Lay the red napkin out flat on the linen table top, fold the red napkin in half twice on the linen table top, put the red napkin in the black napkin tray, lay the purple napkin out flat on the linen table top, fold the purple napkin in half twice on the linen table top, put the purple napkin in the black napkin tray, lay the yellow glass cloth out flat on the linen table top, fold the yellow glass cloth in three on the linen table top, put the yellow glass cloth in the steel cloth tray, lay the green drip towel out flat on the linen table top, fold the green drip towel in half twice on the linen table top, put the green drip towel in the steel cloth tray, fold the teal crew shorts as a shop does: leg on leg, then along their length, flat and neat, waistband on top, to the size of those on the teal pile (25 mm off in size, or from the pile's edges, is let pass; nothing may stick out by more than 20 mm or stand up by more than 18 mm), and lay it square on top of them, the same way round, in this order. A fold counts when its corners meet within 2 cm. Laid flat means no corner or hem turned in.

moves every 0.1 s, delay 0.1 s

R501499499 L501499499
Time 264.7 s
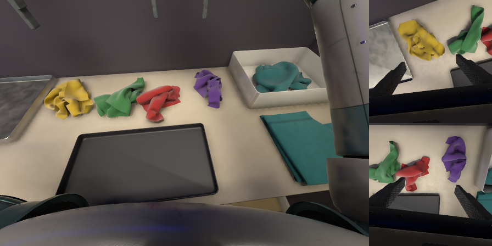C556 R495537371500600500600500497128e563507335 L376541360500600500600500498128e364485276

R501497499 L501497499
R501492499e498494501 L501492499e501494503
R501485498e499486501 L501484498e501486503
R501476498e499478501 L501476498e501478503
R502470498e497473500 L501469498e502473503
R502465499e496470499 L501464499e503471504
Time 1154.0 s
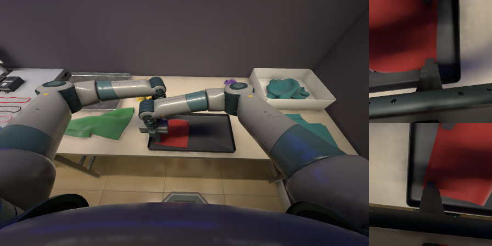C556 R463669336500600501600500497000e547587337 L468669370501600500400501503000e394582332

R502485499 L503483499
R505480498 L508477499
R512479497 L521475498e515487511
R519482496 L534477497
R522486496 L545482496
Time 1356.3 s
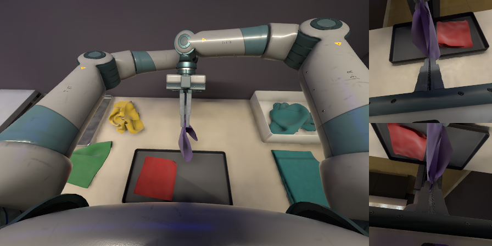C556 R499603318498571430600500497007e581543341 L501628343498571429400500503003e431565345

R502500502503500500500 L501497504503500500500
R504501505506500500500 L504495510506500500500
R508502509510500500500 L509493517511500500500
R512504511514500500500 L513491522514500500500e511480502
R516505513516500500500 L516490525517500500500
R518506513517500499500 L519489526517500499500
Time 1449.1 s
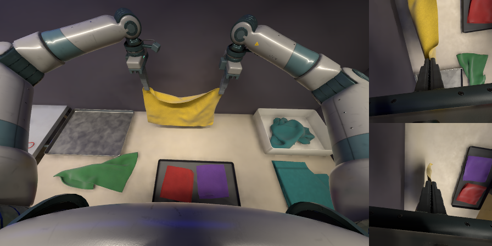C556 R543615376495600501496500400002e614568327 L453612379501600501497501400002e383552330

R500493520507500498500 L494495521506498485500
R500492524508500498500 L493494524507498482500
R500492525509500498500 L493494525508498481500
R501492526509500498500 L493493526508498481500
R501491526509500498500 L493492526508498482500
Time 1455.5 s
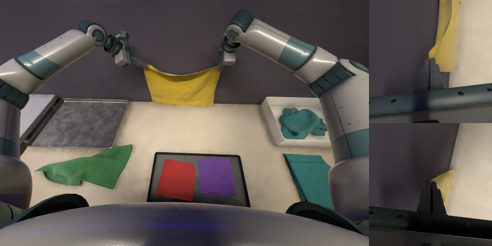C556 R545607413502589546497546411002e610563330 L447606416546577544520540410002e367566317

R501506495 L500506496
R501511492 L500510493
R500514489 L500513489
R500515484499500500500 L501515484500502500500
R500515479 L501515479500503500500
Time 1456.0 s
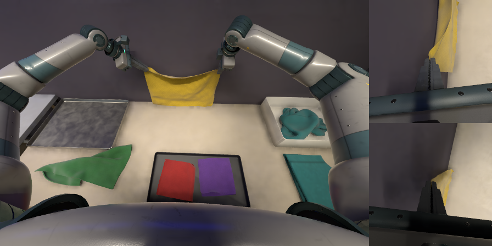C556 R545611410502589546497546411002e611565329 L447610414546577544520540410002e366568316

R500514476 L500514475500504500500
R499514474499500500500 L500514473499504500500
R499515472498500500500 L500515472500505500500e489504487
R499516470 L499517471500506501500
R499518469498500500500 L499518470500507501500
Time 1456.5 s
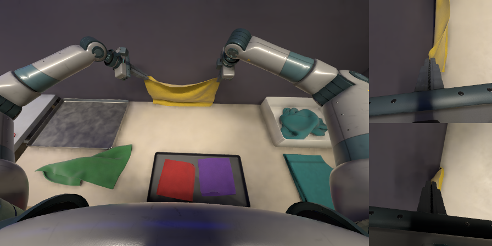C556 R545618401502590544497544410002e615569326 L447617404548577542514540409002e362571310

R499518470 L499518470500507501500
R500516474 L499515473500506501500
R500513479499500500500 L500512478
R500507487 L500506486500503500500
hold
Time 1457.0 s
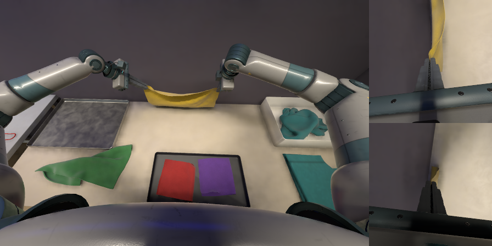C556 R545625390502590543497543410002e619573323 L446624394550578538507540409002e357572304

L500501497500501500500
hold
hold
hold
hold
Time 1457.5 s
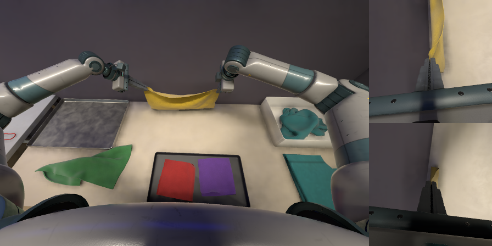C556 R545625390502590543497543410002e619574323 L446624393551578537506540409002e356573303

hold
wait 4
R501503492 L501503492501502501500
R501508484 L500509485502504502500
R500516473 L500517474503506504500
R499522466 L500523466503509505500
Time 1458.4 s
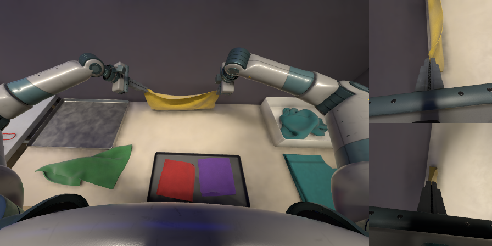C556 R545627387502590543497543410002e619574322 L446626390551578537503541409002e356573302

R499527461 L500527461503510506500
R499530460 L500529460503511506500
R499531461 L500531460503511507500
R499532462 L500532460503512507500
R498532463 L499532461503511508500
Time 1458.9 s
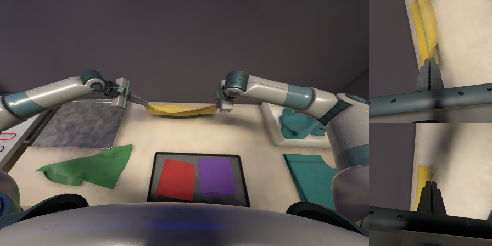C556 R544638372502590543497543410002e623582317 L446638375549581533486545412002e351576295

R499533463 L499533462504509509500
R499534464 L498535463504508510500
R499535464 L499535465504507511500e500509494
R499535466 L499535467504507511500
R500535468 L500536469504506511500
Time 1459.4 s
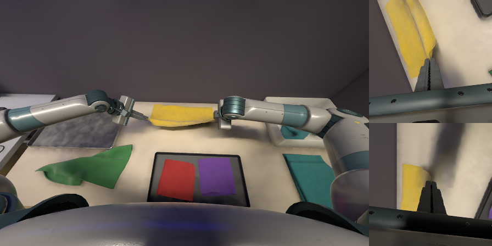C556 R543653357502590543497543410002e625592311 L445653361542585532469547417002e349580290

R500536470 L500536471504505511500
R500536473 L500535473504503510500
R500536475501500500500 L500534475504502510500
R500535477 L500534478504502509500
R500533480502500500500 L500532481504502508500
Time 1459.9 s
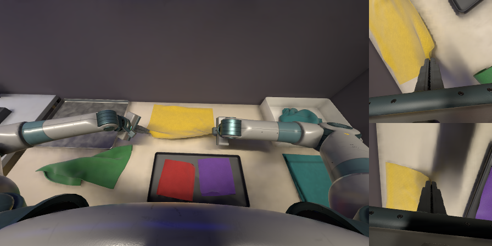C556 R543668346502590543497543410002e625602304 L445668350531589535458546422002e351587288

R500529483 L500529484504501506500
R499523487502500501500 L500522488503500504500
R500516491 L500516491502500503500
R500509494501500500500 L500509494502500502500
R500504497501500500500
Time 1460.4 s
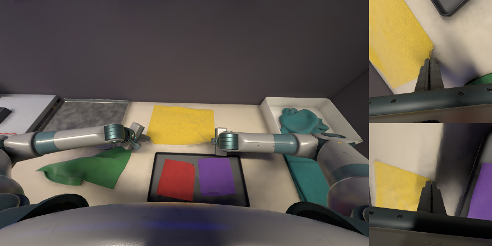C556 R543679341502589545497545411002e625609299 L445679344525589538453546424002e353594286

L500501498
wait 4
L500499500
hold
hold
hold
R501500498 L500500495
R501501497 L500502491
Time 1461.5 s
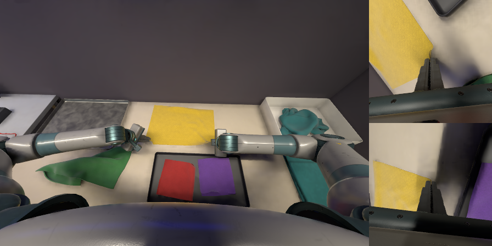C556 R543680340502589546497546411002e625610298 L445680344524589539453546425002e353595286

R501502496 L499503487
R501502496 L499503486
L500502489
hold
hold
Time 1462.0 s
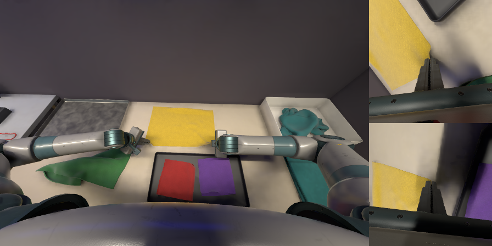C556 R543681339502589546497546411002e625610297 L444681340524589539453546425002e353596284

hold
R500497499499500500517 L500497498499500501517
R500494496497500500522 L498495496497500502522
R500491489493500500500 L495492490493500504500
R499490481488500500500e501489511 L491491485490500507500
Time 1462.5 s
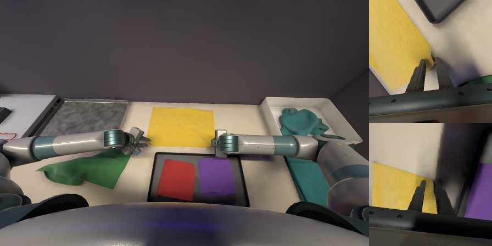C556 R543680339502590544497544410024e625610298 L444680339523590537453544424024e353596284

R500487479484500501500 L490487483487500508500
R500484482483500501500 L491484484486500509500
R500480488483500501500 L494480489486500509500e509485527
R500478493485500501500 L497477494487500508500
R500480497488500500500 L500479498490500507500
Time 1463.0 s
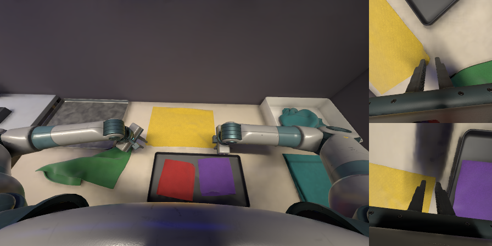C556 R543674332501597524496524403024e626604302 L440674334513597521449524418024e354591290

R500484499492500500500 L501483499492501505500
R500489500495500500500 L501489499
hold
hold
hold
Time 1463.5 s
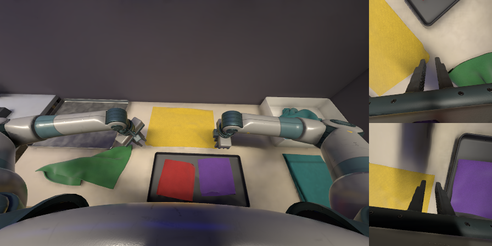C556 R543669332501599514496514401024e626599306 L440669333508599512447514416024e356587297

hold
L503503503499503501495
L505508506497506503485
L508513508495512505500
L509516509494516506492
L508518508493517506500
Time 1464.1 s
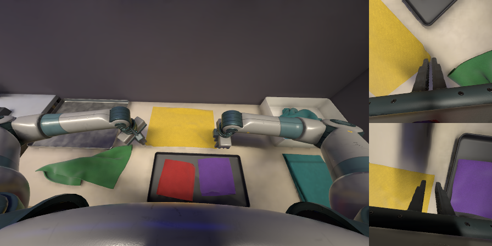C556 R543668332501599514496514401024e626599306 L441671335506599509442511419008e359588300

L506518506494516505500
L504517503496511504500
L503515502
L504513502
L505511503500500500500
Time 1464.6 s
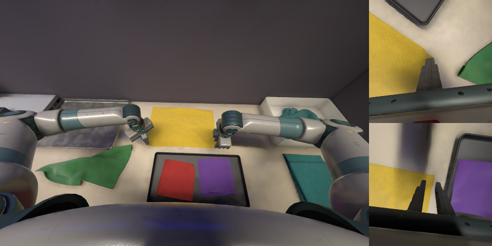C556 R543669332501599514496514401024e625599306 L444679338500600501427500432000e367591307

L506509503
L506508503
L505507502
L503505501
L501503500
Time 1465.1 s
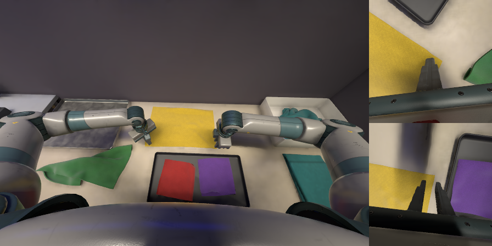C556 R543669332501599514496514401024e625599306 L446683339500600500427500432000e370594309

hold
hold
L499503499
L498503498
L496503497
L494503495
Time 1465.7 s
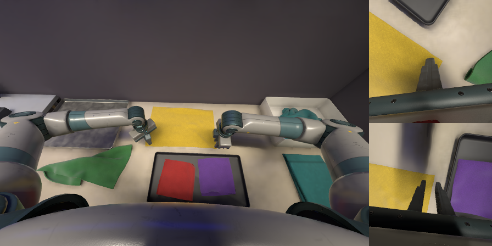C556 R543669332501599514496514401024e625599306 L446683340500600501427500432000e370594309

L492503494
L492504494
L493504494
L494504495
hold
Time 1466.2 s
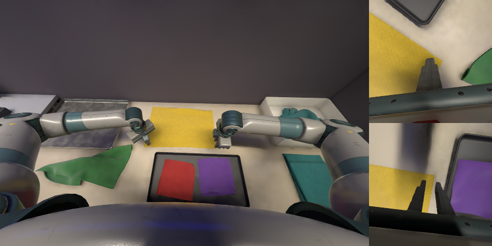C556 R543669332501599514496514401024e625599306 L444683338500600501427501432000e368594307

hold
hold
R498496499498499500500 L498498498
R495493499495497500500 L499491498499499500500
R491487499491494500500 L500481501500498500500
R488484499489492500500 L502471505500496500514
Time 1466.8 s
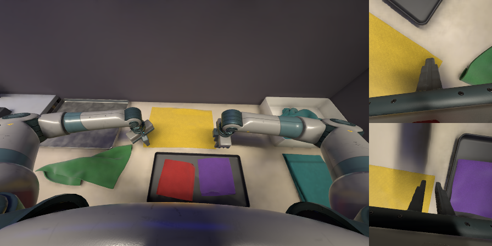C556 R542668332500599512497512401024e625599307 L443683338500600500427500432000e367593307

R485483499490490500500 L501470507500490500507
R482485500494488500505 L501472509500485500500
R480487501497486500500 L498475513500480500500
R479488502499485500500 L497478516500478500505
R478489502499485499500 L495479519500477500500
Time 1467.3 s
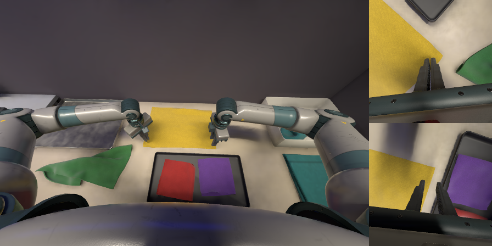C556 R536662332500600501512501401029e619595314 L444672341500600501438501421004e366589308

R476490502500486500500 L494480521500477500500
R475492502500486500500 L494481523500477500500
R474492502500486500500 L493483524500477500504
R474493502500485500500 L494484525500477500500
R474493502500485500500 L494486525500477500500
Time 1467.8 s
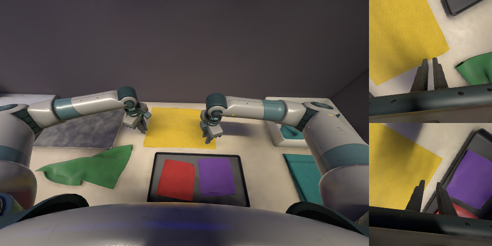C556 R526658333500600500533500405029e610594321 L441664350500600501467501406012e367586310

R473494502500486500500 L495487526500477500500
R472495501500486500504 L496489525500477500504
R472496501500486500500 L498490525500477501500
R472497501500485500500 L500492524500477501500e511497512
R471497501501485500500 L502493524500477500500
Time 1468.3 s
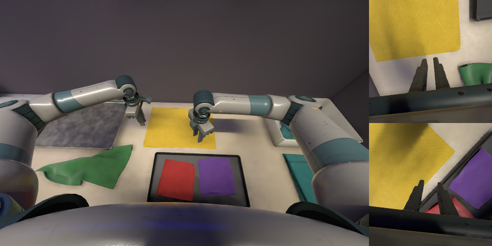C556 R515656334501600500551500414033e599592327 L439659361500600500500500400016e369585312

R471498501501485501500 L502494525501477500504
R471498500500486501500 L501494526501477500500
R470498500500486500500 L501494527501477500500
R469497501500485500500 L501494527500477500500
R468497501500485500500 L502494528500477500505
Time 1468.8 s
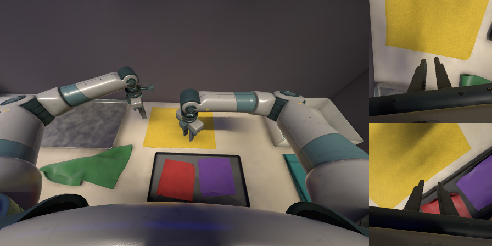C556 R503655335500600500568500427033e587591332 L439657372500600500533500405020e374584317

R468497501500485501500 L502495528500477500500
R468498500500486501505 L502495527501477501500
R467498500500486500500 L502496527501477501500
R466499500501485500500 L502496527501477501504
R464499501501485500500 L502497527501477500500
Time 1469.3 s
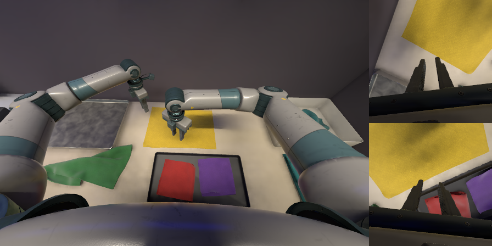C556 R488655336501600500583499444038e570589336 L440655384500600500564500424029e382585323

R463499501501485501500 L502497526501477500500
R463498501500485501500 L502498525500477500500
R463499501500485500500 L503498523500477500504
R461499501500485500503 L503499522500477500500
R458500501500485500500 L504499521501477500500e520498512
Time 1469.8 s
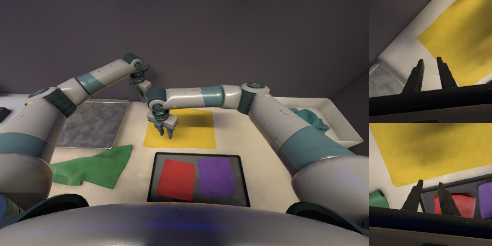C556 R474655336501600500592500462038e558587337 L440655394500600500584500446033e388585327

R455500501500485500496 L505499520501477500500
R453500501500485500497 L506499520501477499504
R451501501501485500500 L507499519500477499500
R451501501501485500500 L507499518500478499500
R458500500501487500500 L507499515500481500500
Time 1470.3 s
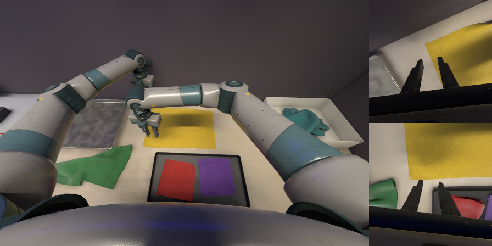C556 R455655337502600500598498483038e539584336 L442655403501600500597499477037e396584331

R467499500500490500500 L505500511501485500500
R480499500 L504499507501491500500
L503499503501495500504
R498499499501499501500
L501499499500500500497
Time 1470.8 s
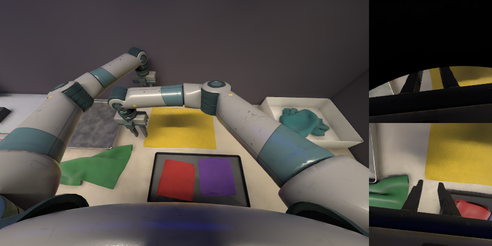C556 R442656337502600500600498496038e525582333 L444655408502600500600498496041e401584333

hold
hold
hold
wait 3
L502498498
hold
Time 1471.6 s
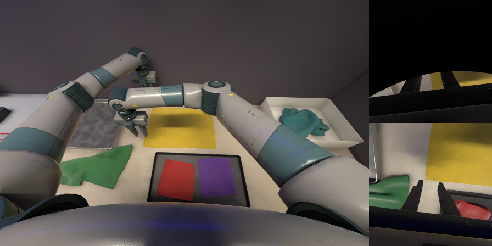C556 R442656337502600500600498496038e526582333 L444655408502600500600498496038e401585333

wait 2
R502500499
R502504499e499508499 L501503499e503503502
R501512499e499516499 L501511499e503511502
R501521499e498524498 L501521499e504521502
R501529499e498528498 L501529499e505528501
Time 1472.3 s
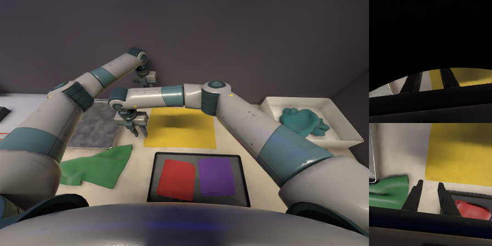C556 R442656337502600500600498496038e526583333 L444655408502600500600498496038e401584333

R501530499e498529498 L501530499e505529501
R501529499e498528499 L501529499e504528501
R501524499e498527500 L500524498e503526501
R501518499e499523501 L500518498e502523502
hold
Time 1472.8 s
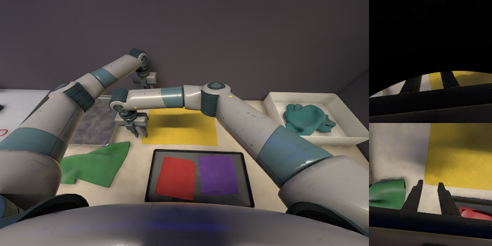C556 R442658337502600500600498496038e526584332 L444657408502600500600498496038e401585333

L501502499
hold
hold
hold
hold
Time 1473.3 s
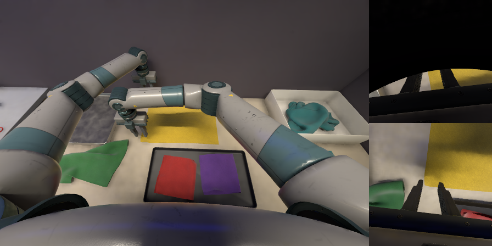C556 R442656338502600500600498496038e526583333 L444655408502600500600498496038e401584333

R499517498 L499518499
R497532497 L497535498500500501500
R497537496499500500500 L497539498
R498529498 L499529499
R499516498 L500516499
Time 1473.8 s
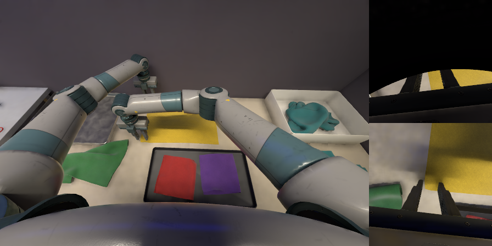C556 R441665337502600500600498496038e524587331 L443665408501600499600499496038e403588333

hold
hold
hold
hold
R501503499500500500495 L500502498500500500496
R500503499500500501491 L500502498500500501492
